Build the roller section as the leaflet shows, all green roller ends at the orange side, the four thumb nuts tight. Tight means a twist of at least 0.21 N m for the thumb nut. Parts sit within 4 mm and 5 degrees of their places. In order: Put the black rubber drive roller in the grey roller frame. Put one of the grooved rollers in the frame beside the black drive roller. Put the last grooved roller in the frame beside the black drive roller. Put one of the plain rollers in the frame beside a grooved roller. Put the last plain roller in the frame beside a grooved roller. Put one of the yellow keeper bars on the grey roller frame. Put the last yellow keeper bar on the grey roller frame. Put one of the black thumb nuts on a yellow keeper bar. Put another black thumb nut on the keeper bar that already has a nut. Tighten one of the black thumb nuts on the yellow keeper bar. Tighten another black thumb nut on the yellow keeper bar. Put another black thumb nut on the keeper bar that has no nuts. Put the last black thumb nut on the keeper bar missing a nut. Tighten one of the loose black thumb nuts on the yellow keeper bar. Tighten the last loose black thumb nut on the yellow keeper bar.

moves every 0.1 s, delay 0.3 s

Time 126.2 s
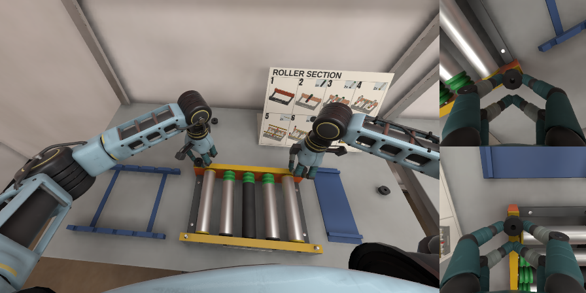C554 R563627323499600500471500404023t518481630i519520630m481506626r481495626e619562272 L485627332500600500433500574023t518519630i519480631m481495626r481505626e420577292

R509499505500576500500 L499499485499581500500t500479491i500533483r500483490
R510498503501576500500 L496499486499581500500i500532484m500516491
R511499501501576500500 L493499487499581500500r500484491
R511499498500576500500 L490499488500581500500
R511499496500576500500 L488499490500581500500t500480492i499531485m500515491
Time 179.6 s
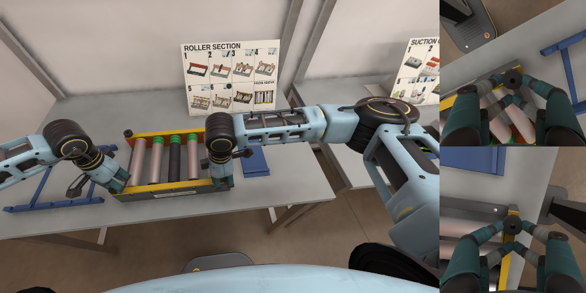C554 R500627315500600500505500400023t519481630i519520630m481505626r481495626e577563310 L422627310500600500415500552023t519519630i519480631m481495627r481505627e375557251

R510499508500581500500e507508496 L505499487500576500500
R512499506500581500500e509508495 L502499486500576500500
R513499504500581500500 L500499486500576500500
R514499501500580500500 L497499487500577500500
R514499498500580500500 L495499488500577500500
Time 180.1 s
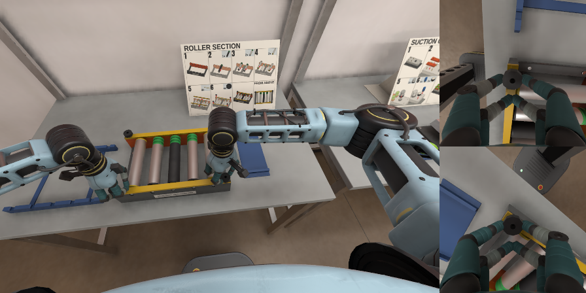C554 R502627319500600500414500450023t519481630i519520631m481505626r481495626e578566308 L424627306500600500501500600023t519519630i519480631m481494627r481505627e375556249

R514499495500580500500 L493499489500577500500
R513499493500581500500e512511492 L491499491500577500500
R511499491500581500500e510510493 L489499494500577500500
R509499489500581500500e508510493 L489499496500577500500
R507499488499581500500e506512493 L488499499500576500500
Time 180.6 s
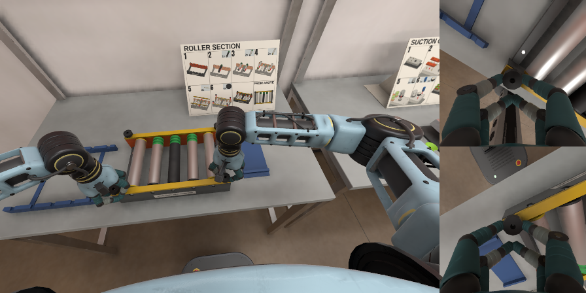C554 R507627319500600500415500553023t519481630i519520631m481505626r481495626e583571305 L422627302500600500587500550023t519519630i519480631m481494627r481505627e373555244

R504499487499581501500e504514492 L489499501500576500500
R501499487500581501500i501464480e500515493 L489499504500577500500
R498499487500581500500e498517493 L491499506500577500500
R496499488500581500500e494517494 L492499508500577500500
R493500489500581500500t499523490i501464480e491519494 L494499510500577500500
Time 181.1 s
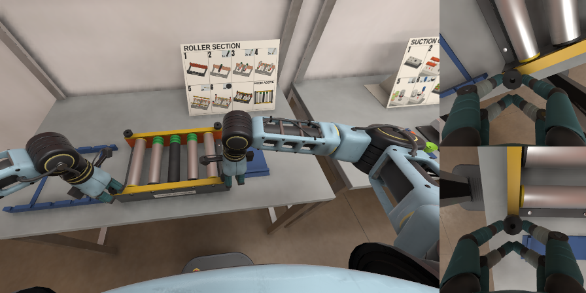C554 R509627315500600500508500600023t519481630i519520631m481505626r481495626e585575303 L417627302500600500587500451023t519519630i519480631m481494627r481505627e373554242

R492500491500577500500i501464480e490518495 L497499511500577500500
R494499494500556501500i501464481 L499499511500577500500
R497499497500533501500i501465481 L501499511500573500500
Ri501464480 L502499508500554500500
Ri501465480
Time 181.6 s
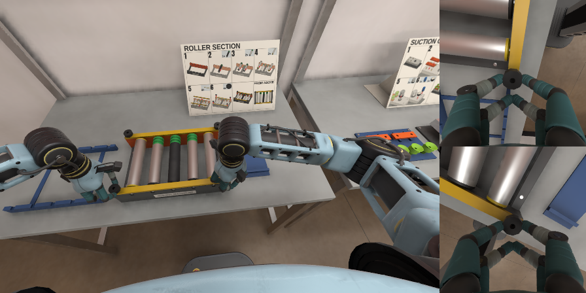C554 R507627311500600500590500544023t518480630i519520631m481505626r481495626e582582301 L415627306500600500501500400023t519519630i519480631m481494627r481505627e373554244

Ri501465480
Ri501465480 Lt500480492i499533483
Ri501465480
Ri501465480
Rt501518493i501472487m500486492r500514492 Lt500485495i499526489m500516492r500484491
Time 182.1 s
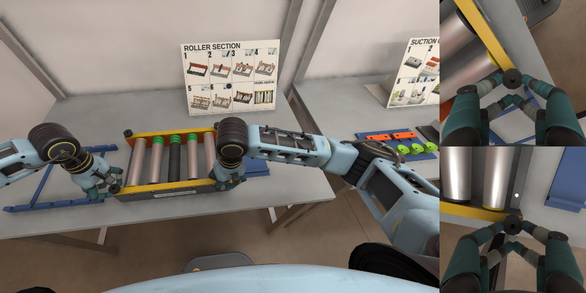C554 R506627311500600500594500533023t518480630i519519631m481505626r481495626e582583300 L415627308500600500456500410023t519519630i519480631m481494627r481505627e374555246

R502499499500499500500t500506498i500490497m500495498r500505498 L501499499500499500500t500495498i500509497m500506497r500494497
R502499499500495500500t500499500i500501500m500501500r500499500 L501499498500495500500t500501500i500499500m500499500r500501500
R504500500500484500500t500497500i500503500m500503500r500497500 L500499497500484500500t500503500i500497500m500497500r500503500
R505500502500469500500t500496500i500505500m500505500r500495500 L499499494500469500500t500504500i500495500m500495500r500505500
R507500504500452500500t500493500i500507500m500514503r500486503 L500499491500451500500t500508500i500492500m500485502r500516502
R509500506500438500500i500505500m500515504r500485504 L501499489500437501500t500508501i500494500m500484503r500517503
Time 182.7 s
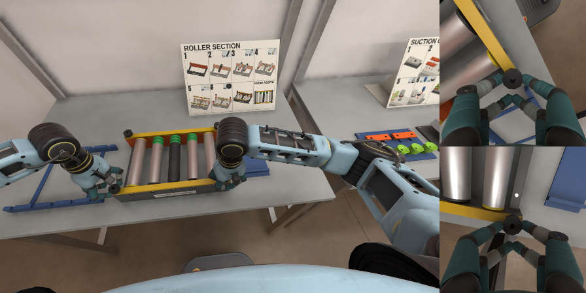C554 R506627311500600500594500535027t518478630i519521631m481507626r481493626e582582300 L415627308500600500458500409027t519521630i519478631m481493628r481506628e374554246

R508499508500430500500t500498501m500514504r500486504e508482506 L503499488500428501500t500503501i500498500m500486503r500515503
R507499509501426500500m500509502r500491502e506480507 L505499487500424501500t500499501
R504499511501424500500m500506501r500494501 L507499488501422500500m500495501r500505501
R502499511500423500500 L509500490501421500500
R499499511500423500500r500498501 L511500492501421500500
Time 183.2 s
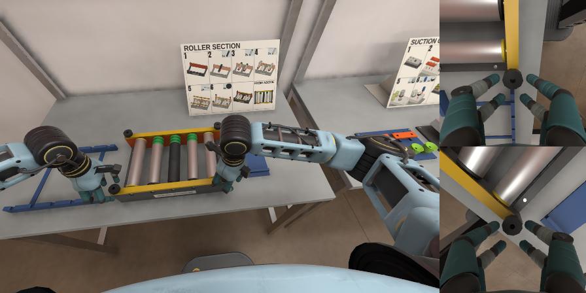C554 R509627314500600500539500592039t518472631i519527631m481523630r481477630e585577302 L415627304500600500538500407040t519528631i519472631m481476631r481524631e373554243

R497499511500423500500 L512499494500421500500e500498505
R495500510500424500500 L513499497500421500500
R493500508500424500500 L513499499500421500500
R491500506500424500500 L513500501500421500500
R490499504501423500500e489486509 L512499504500421500500
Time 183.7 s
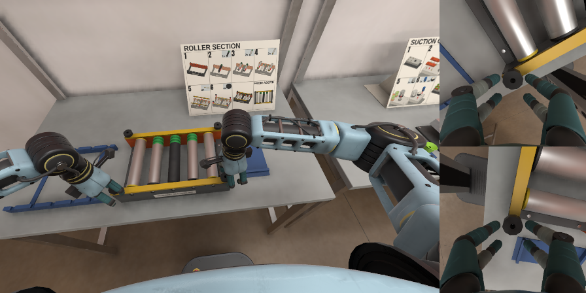C554 R508627318500600500441500580039t518473631i519527631m481526631r481473631e584572305 L419627301500600500599500488038t519527631i519472631m481473631r481527631e373554243

R489499501501423500500 L511499506500421500500
R489499499501423500500 L509499508500421500500
R489499496500424500500 L507500510500421500500
R490499494500424500500 L505499511500421500500
R491499492500424500500 L502499511500421501500
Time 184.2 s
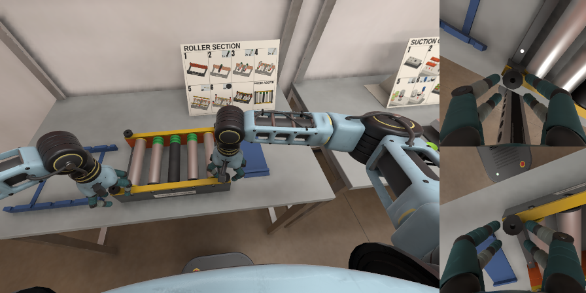C554 R505627320500600500400500500039t518473631i519527631m481527631r481473631e580567308 L423627303500600500566500575038t519527631i519472631m481473631r481527631e374555247

R493499490500423500500 L499499511500422501500e503500511
R495500489500423500500 L496499511501422501500e502501507
R497499488501423500500 L494499510501421500500e502501505
R500500487500424500500 L493499508501421500500e501502502
R502499487500424500500 L491499506500421500500
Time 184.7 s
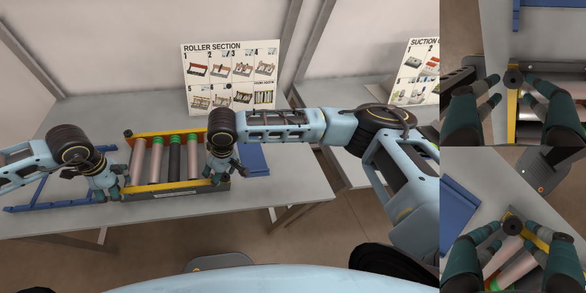C554 R501627318500600500449500414039t518473631i519527631m481527631r481473631e577564310 L423627307500600499467501594038t519527631i519472631m481473631r481527631e375557251

R505500487500424500500 L489500503500421500500
R507499489500423500500e504489501 L489500501500421500500
R509500490500423500500e507489500 L489499498500421500500
R510499492500427500500e507488500 L490499496500425500500
R508500494500447500500 L492499496500445501500
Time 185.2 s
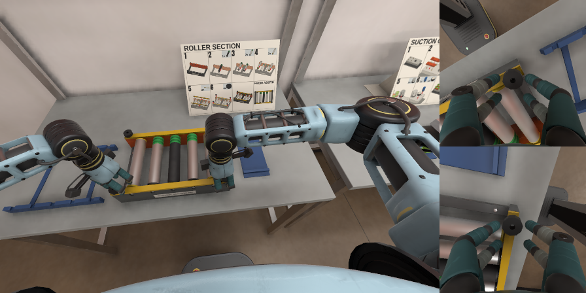C554 R501627313500600500556500417039t518473631i519527631m481527631r481473631e577561310 L419627310500600500400500506038t519527631i519472631m481473631r481527631e375557250

R505499496500469500500
hold
L501499499500496500500
L501499499
hold
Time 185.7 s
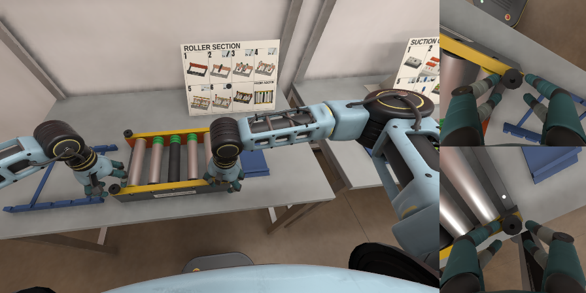C554 R503627311500600500595500470039t518473631i519527631m481527631r481473631e579558310 L416627310500600500419500442038t519527631i519472631m481473631r481527631e374557248

R501500499t500506500i500495501m500495501r500506500 Lt500493500i500506500m500506500r500494500
R501500499500502500500t500512500i500489501m500489501r500511500 L501499499500502500500t500489500i500512500m500511500r500489500
R501500500500503500500t500506500i500494500m500495500r500505500 L501500500500504500500t500494500i500506500m500505500r500495500
R501500500500505500500t500507498i500490497m500490497r500511497 L502500500500505500500t500493497i500510497m500510497r500489497
R501500500500506500500t501514494i500479491m500481491r500520491 L502500500500506500500t500485493i500524490m500521490r500479490
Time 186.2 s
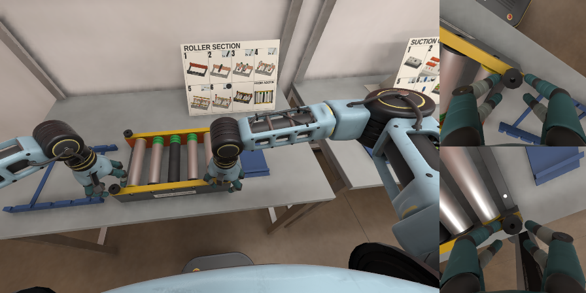C554 R503627311500600500596500471030t518478631i519524632m481523631r481477631e579558310 L416627310500600500420500440029t519522632i519476631m481478631r481522631e374557248

R500500500500507500500t501522490i500468484m500471485r500530484 L503500500501507500500t500477488i500536481m500532482r500468482
R500499500500511500500t500523489i500468483m500474486r500526485 L503499500501511500500i500534482m500525485r500475485
R498499501501524500500t500525489i500465481m500480489r500520489 L505498501500523500500t499476489i500536481m500519489r500482489
R496499503501539501500r500519489 L507498501500538500500t499476490m500518490r500482490
R495499505501555501500 L510498501500554501500
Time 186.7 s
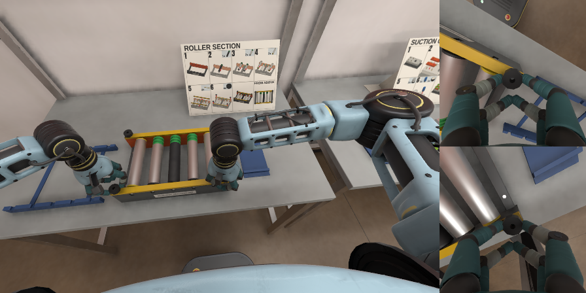C554 R503627311500600500593500464023t519481630i519520631m481506625r481495625e579558310 L417627310500600500415500448024t519519630i519479630m481495625r481505625e374557248

R495499507500568501500 L512499500500565500500e502499509
R496499509500575500500t500523490i500466482m500482489r500518489 L513499498500572500500
R497499511500579500500e495507500 L513499496500575500500
R500499512500580500500i500467483m500483490r500517490e498507499 L513498493500576500500
R503499512500581500500e501507498 L511499491500576501500
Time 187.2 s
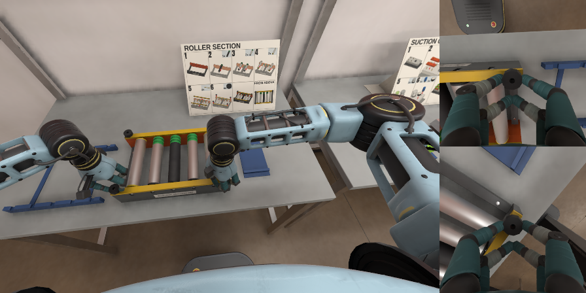C554 R501627313500600500547500412023t518481630i519520631m481506626r481495626e577561310 L420627310500600500401500514024t518519630i519479630m481495626r481505626e375557250

R505499511500581500500e503509497 L509499489500577500500
R508499510500581500500t501522491m500484490e505507497 L507499488500577500500
R510499508500581500500 L505499487500577500500
R512499506500581500500 L502499486500576500500
R513499504500581500500t500521491i500468484m500484491r500516491 L499499486500576500500
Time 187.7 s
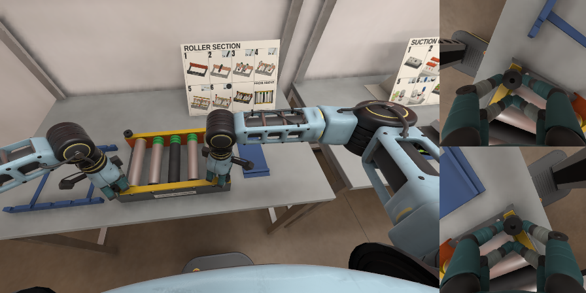C554 R501627318500600500435499424023t518481630i519520631m481506626r481495626e577565309 L424627307500600500471500596024t518519630i519479630m481495626r481505626e375557250

R514499501500580500500 L497499487500576500500
R514499498500580500500 L494499488500577500500
R513499496500580500500e511509493 L492499489500577500500
R512499493500581500500e510509493 L490499491500577500500
R511499491500581500500m500485491e509509493 L489499494500576500500
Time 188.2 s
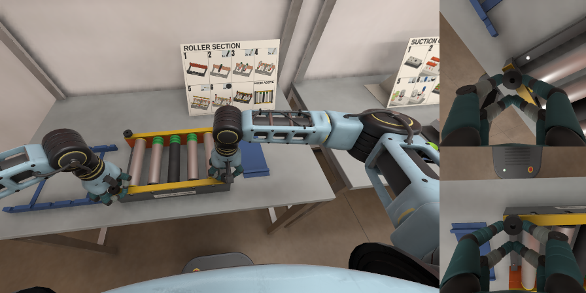C554 R506627320499600500403499523023t518481630i519520631m481506626r481495626e581569307 L423627303500600500567500574024t518519630i519479630m481495626r481505626e374556246

R509499489499581500500 L488499496500576500500
R507499488499581500500 L488499499500576500500
R504499487499581500500 L488499502500577500500
R501499487500581500500 L489499504500577500500
R498499487500581500500e497515494 L491499506501577500500
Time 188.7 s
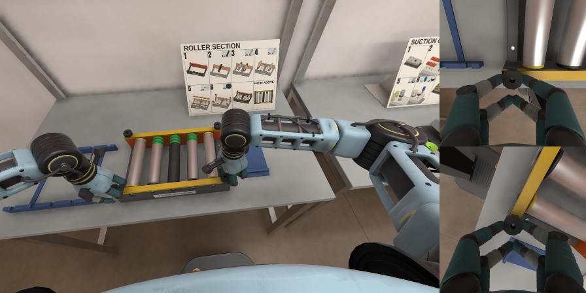C554 R509627316500600500475500597023t518481630i519520631m481506626r481495626e585573304 L418627301500600500598500480024t518519630i519479630m481495626r481505626e373554242

R496499488500581500500e496516494 L492499508501577500500
R493500490500581501500e492516495 L494499510500577500500i499536481
R492500491500577501500 L497499511500577500500i499536481e501499510
R494499494500557500500 L500499512500576500500i499536481e502499512
R497499497500533500500 L502499511500573500500t501477491i499536481
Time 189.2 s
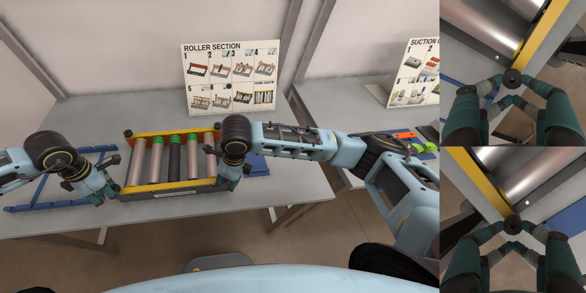C554 R508627312500600500574500567023t518481630i519520631m481506626r481495626e584579302 L415627305500600500532500405023t518519630i519479630m481495626r481505626e373554243

L502499508500554500500i499536481
Li499535481
Li499536481
Lt499477490i499535481
Lt499478490i499535481
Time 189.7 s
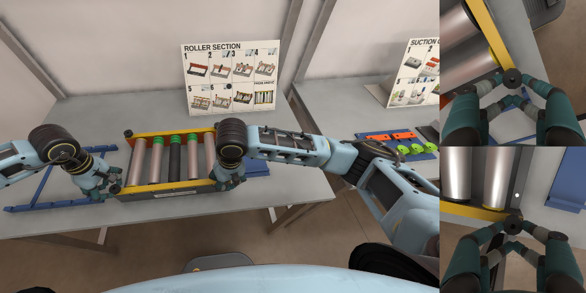C554 R506627311500600500594500533023t518481630i519520631m481506626r481495626e582583301 L415627308500600500459500409023t520519630i519479630m481495626r481505626e374554246

Li499535482
Rt500516494i500475489m500488493r500512493 Lt500483494i499527488m500513493r500487493
R502499500500499500500t500506498i500491497m500496498r500504498 L501499499501499500500t500494498i500510497m500505498r500495498
R503499500500496500500t500499500i500501500m500501500r500499500 L501499499501496500500t500501500i500499500m500499500r500501500
R504499500500484500500t500497500i500503500m500503500r500497500 L501499497500484500500t500503500i500497500m500497500r500503500
R506500502500470500500t500496500i500505500m500505500r500495500 L500499495500470500500t500505500i500495500m500495500r500505500
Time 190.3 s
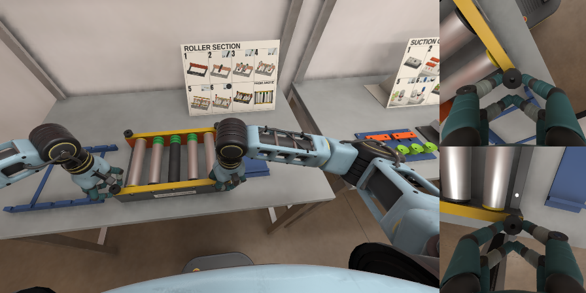C554 R506627311500600500594500533024t518481630i519520631m481506626r481495626e582583301 L415627308500600500456500410024t519519630i519479631m481494626r481505626e374554246

R507500504500452500500t500493500i500508500m500514503r500485503 L500499491500451500500t500507500i500492500m500486503r500514503
R509500506500438500500t501493500i500505500m500515504r500484504 L501499489500437500500t500507500i500494500m500485504r500516504
R508499508500429501500t501497500i500502500m500514503r500485503 L503499487500428500500t500503500i500499500m500486504r500514504
R507499509500425500500t500501500m500509502r500491502 L505499487500424500500t499500500m500491502r500509502
R504499511500424500500r500495501e504482507 L507499488500422500500m500494501r500505501
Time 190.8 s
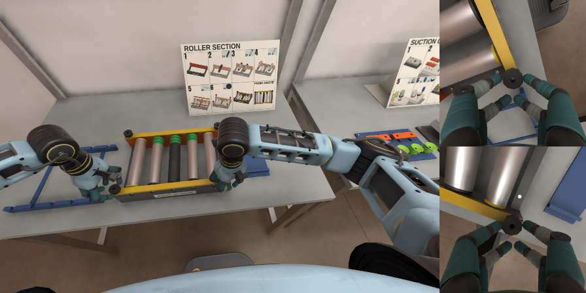C554 R508627312500600500578500563037t518474631i519526631m481515628r481486628e583580301 L415627306500600500489500401037t519526631i519473631m481486628r481514628e373554244

R502500511500424500500m500503501r500497501e501482508 L509499490500421500500
R499500511500424500500 L511499492500421500500r500502500
R497499511500424500500 L512500494500421500500
R495499509500423500500 L513500496500421500500
R492499508500423501500 L513499499500421500500e502501511
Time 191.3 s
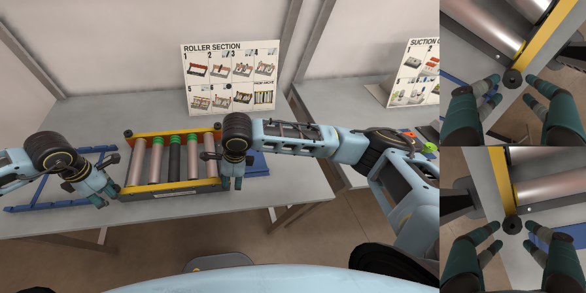C554 R509627316500600500488500599038t518473631i519527631m481526631r481474631e585573304 L416627302500600500580500440039t518528631i519473631m481474631r481526631e373554242

R491499506500423501500 L513499502500421500500
R490499504501424500500 L512499505500422500500
R489499502501424500500e488488508 L511499507500422500500
R489499499501423500500e488488508 L509500508500421500500
R489500496500423500500e489488507 L507500509500421500500
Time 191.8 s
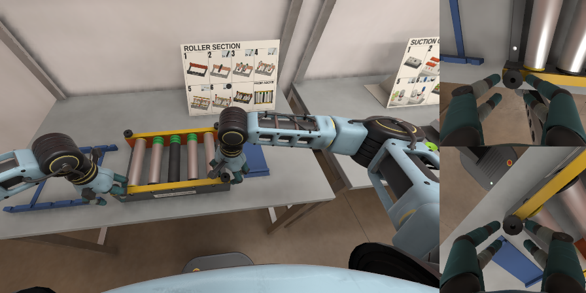C554 R507627320500600500409500541038t518473631i519527631m481527631r481473631e582569307 L421627302500600500591500541039t518528631i519473631m481473631r481527631e373555245

R490500494500423500500 L505500510500421500500
R491499492500424500500 L502499511500421500500
R493499490500424500500 L499499512500421501500
R495499489501424500500 L496499511500421501500
R497500488501423500500 L494499510500422500500
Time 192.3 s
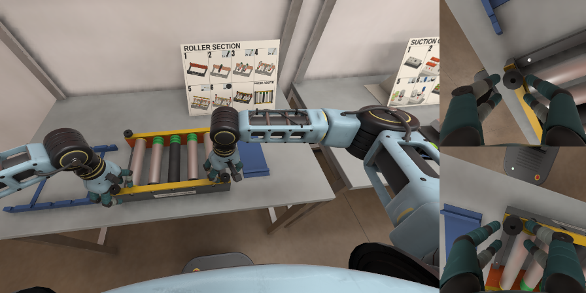C554 R502627319500600500419500442038t518473631i519527631m481527631r481473631e578565309 L424627305500600500509500600039t518528631i519473631m481473631r481527631e375557249

R500500487500423500500e498490503 L493499508501422500500
R502499487500423500500e499488503 L491499506501421500500
R505499487500424500500 L490499503500421501500e499497499
R507499488500424500500 L489499501500421500500
R509500490500424500500 L488499498500422500500
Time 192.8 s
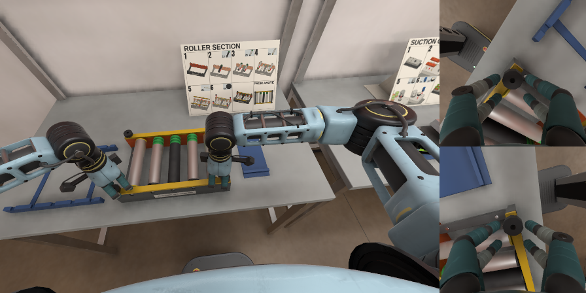C554 R500627315500600500509500400038t518473631i519527631m481527631r481473631e576562310 L422627310500600500417500556039t518528631i519473631m481473631r481527631e375558250

R510500492500427500500 L489499496500425500500
R508500494500446500500 L492499496500445500500
L496499497500468500500
R503499498
hold
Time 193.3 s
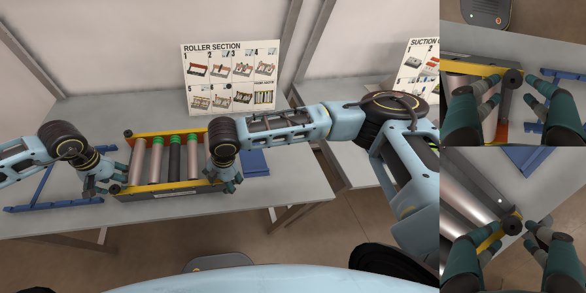C554 R503627311500600500589500455038t518473631i519527631m481527631r481473631e578558310 L417627310500600500410500456039t518528631i519473631m481473631r481527631e374557248

hold
hold
R501500499500501500500t500505500i500494500m500494500r500506500 L502499499500502501500t500495500i500505500m500505500r500495500
R500500499500503500500t500503500i500497499m500497499r500503499 L502499499500503501500t500489500i500511500m500511500r500489500
R500500500500505500500t500509498i500485496m500485496r500515496 L502499500500505500500t500489500i500511500
R500499500500506500500t500504500i500495500m500495500r500505500 L502500500500506500500t500496499i500508498m500507498r500493498
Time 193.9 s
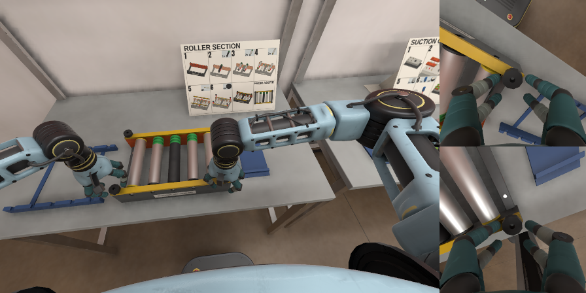C554 R503627311500600500596500471036t518474631i519526631m481526631r481474631e579558310 L416627310500600500419500441037t518527631i519474631m481474631r481526631e374557247

R500499500500507500500t500499501 L502500500500507500500t500489495i500521492m500517493r500483493
R499499500500511500500i500503501m500499502r500501502 L503500500500511500500t500480490i500533483m500527485r500473485
R498500501500523500500t500505499i500493498m500494499r500506499 L504500501500523500500t500478490i500534482m500525486r500475486
R496500502500538500500t500515495i500479492m500480492r500520492 L507499501500538500500t500475490i500537481m500519489r500481489
R494500504500554500500t500524490i500466483m500469483r500531483 L509499501500553500500t500478492i500533484m500515492r500485492
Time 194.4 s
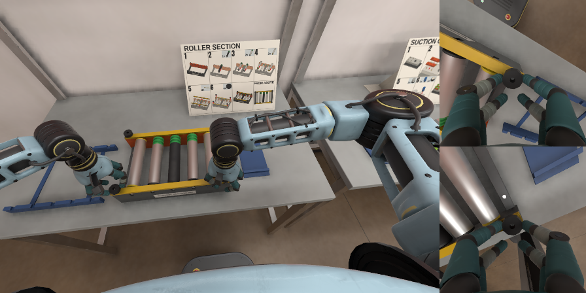C554 R503627311500600500594500465028t518477631i519521631m481518630r481482630e578559310 L417627310500600500416500446027t518521630i519479631m481490627r481510627e374557248

R494500507501566500500t501524489i500465481m500473483r500527483e493506501 L511499500500563500500t500482494i500529487m500511495r500489495
R495499509501573500500t501524489i500464481m500479486r500521486 L512499498500569500500t500480492i500532485m500514493r500486493
R496499510501577500500i500465481m500479487r500521487 L512499496500571500500t500477491i500535482m500517490r500483490
R499499511500578501500t500523490 L512499494500572500500t500476490i500537481m500519489r500481489e501498505
R502499512500578501500 L511499492500573500500
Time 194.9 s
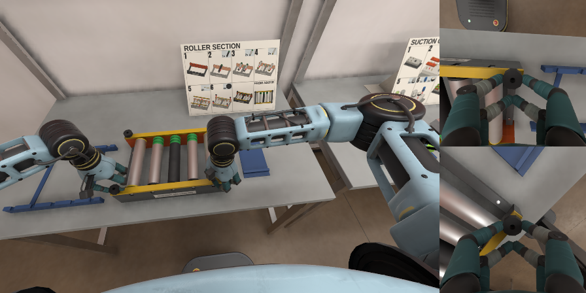C554 R501627313500600500557500418023t518480630i519519630m481505626r481495626e576561310 L419627310500600500400500502025t518520630i519479631m481494626r481506626e375558250

R504499511500577501500 L509499490500573500500
R506499510500577500500 L507499489500573500500
R509499509500578500500e506505497 L505499488500572500500
R511499507500578500500 L503499487500572500500
R512499505500578500500t500522491i500466482m500480488r500520488 L500499487500572500500
